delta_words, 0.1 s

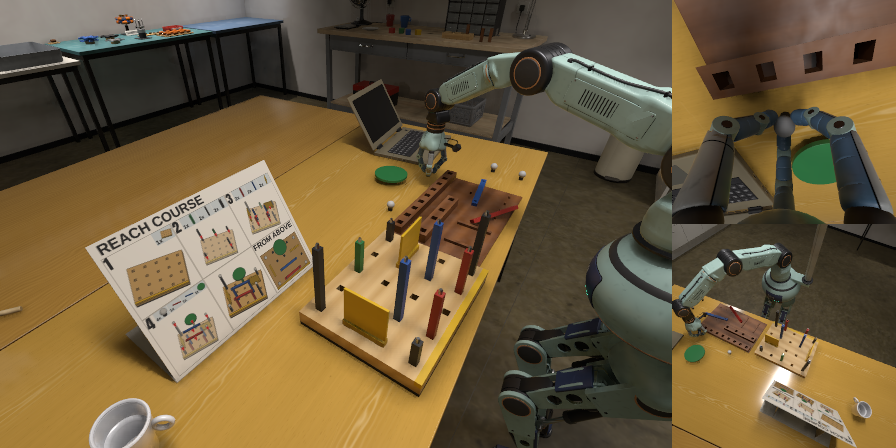R 327 604 1174, 0 100 1, -98 0 -22, 18, tips 0 -17 145, 15 9 145, -15 8 145. Base. Camera 1373, -1 58 81, 100 1 0

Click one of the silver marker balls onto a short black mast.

R left 20 up 20 near 40 tipaway 0 close 15t500510495i487493493m514492492 B500500500
